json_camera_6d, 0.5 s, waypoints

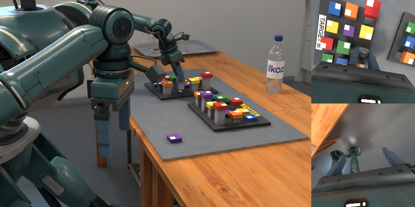R -74 62 789, 0 94 35, -21 34 -92, 110. L 96 -102 1648, 35 82 44, 34 33 -88, 25. Base. Camera 1308, 0 -94 -35
{"right": {"position": [-0.074, 0.062, 0.789], "rotation": [0.978, 0.074, -0.196, -0.210, 0.343, -0.916], "gripper": 0.110}, "left": {"position": [0.096, -0.102, 1.648], "rotation": [0.871, -0.462, 0.168, 0.344, 0.328, -0.880], "gripper": 0.025}, "base": [0.000, 0.000, 0.000]}

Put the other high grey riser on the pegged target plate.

{"right": {"position": [-0.074, 0.062, 0.789], "rotation": [0.978, 0.074, -0.196, -0.210, 0.343, -0.916], "gripper": 0.110}, "left": {"position": [0.096, -0.088, 1.656], "rotation": [0.873, -0.460, 0.161, 0.336, 0.329, -0.883], "gripper": 0.017}, "base": [0.000, 0.000, 0.000]}
